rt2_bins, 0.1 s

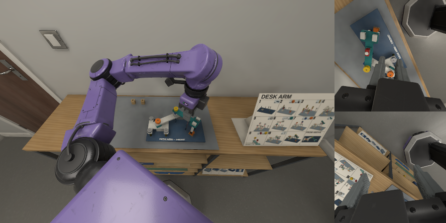R 390 -335 302, 0 0 -100, -99 10 0, 94. L 378 117 266, 1 0 -100, -100 9 -1, 23. Base. Head 34 52. Camera 112 42 619, 52 34 -78, 56 -83 0

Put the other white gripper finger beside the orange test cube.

0 128 128 128 128 128 128 0 128 128 128 128 128 128 193 128 128 128 128 128
